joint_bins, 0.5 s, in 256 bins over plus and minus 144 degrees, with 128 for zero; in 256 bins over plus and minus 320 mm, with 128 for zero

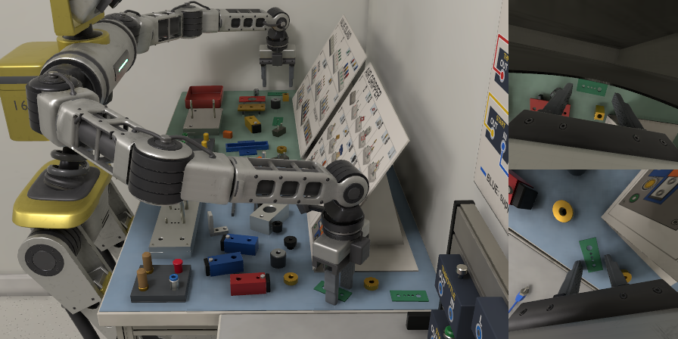R joints 85 47 -99 67 -88 76 -125, 536 -343 12, 0 0 -100, 56 83 0, 41. L joints 73 69 -77 44 -98 81 -115, 422 655 40, 0 11 -99, 100 -1 -1, 73. Torso joints 407. Base. Camera 442 -1171 676, -5 89 -46, 100 4 -3

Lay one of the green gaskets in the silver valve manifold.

128 128 128 128 128 128 128 96 125 127 128 125 129 125 127 169 128 128 128 128
